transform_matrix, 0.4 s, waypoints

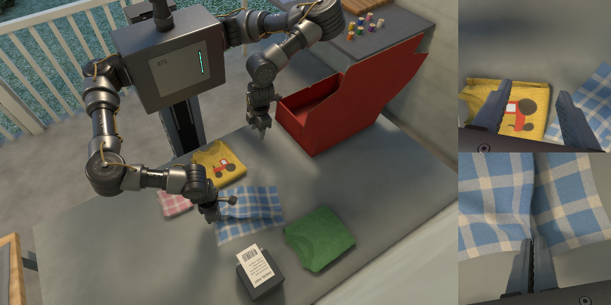R 561 -109 822, 8 15 -99, 94 -34 3, 2. L 397 166 972, -1 0 -100, 99 -12 -1, 50. Base. Camera 937 -222 1777, -52 25 -82, 49 87 -5
right matrix: 0.327 0.941 0.081 0.561 0.930 -0.336 0.148 -0.109 0.167 0.027 -0.986 0.822; gripper: 0.002
left matrix: 0.121 0.993 -0.013 0.397 0.993 -0.121 -0.004 0.166 -0.005 -0.012 -1.000 0.972; gripper: 0.050
base: 0.000 0.000 0.000

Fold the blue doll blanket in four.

right matrix: 0.266 0.961 0.072 0.574 0.948 -0.274 0.161 -0.073 0.175 0.026 -0.984 0.822; gripper: 0.000
left matrix: 0.121 0.993 -0.013 0.396 0.993 -0.121 -0.005 0.168 -0.007 -0.012 -1.000 0.971
base: -0.005 0.000 -0.055
